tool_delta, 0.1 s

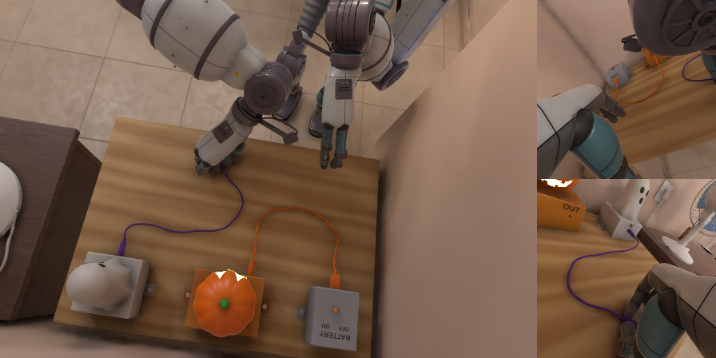R -47 793 286, -4 100 -3, -87 -5 -49, 0, tips 24 42 134, 27 70 136, 9 55 93. L 194 730 344, 1 99 -16, -6 17 98, 119, tips 21 14 152, 30 -130 154, 6 -130 154. Base. Camera 793, 8 95 30, 100 -9 0

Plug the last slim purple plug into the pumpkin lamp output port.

R500500502500500500501t502510495i502491495m500499496 L500500500 B500500500
